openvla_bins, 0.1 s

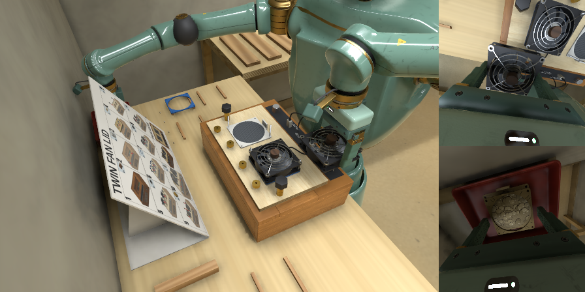R -354 -89 1003, 0 72 70, -39 -64 66, 102. L 232 -1 618, 7 70 71, -39 -64 66, 91. Base. Camera 660, -6 -70 -71

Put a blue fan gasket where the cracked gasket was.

129 121 122 128 128 127 236 128 128 128 128 128 128 188 128 128 128
